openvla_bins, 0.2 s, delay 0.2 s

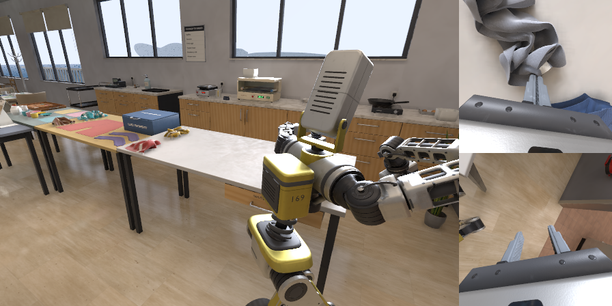R 631 146 850, 46 78 43, 86 -51 2, 50. L 576 1 1546, 16 87 47, 56 31 -77, 2. Base. Camera 1448, 1 -93 -37

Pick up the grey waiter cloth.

128 128 128 128 128 128 116 128 111 121 132 128 125 2 128 128 128
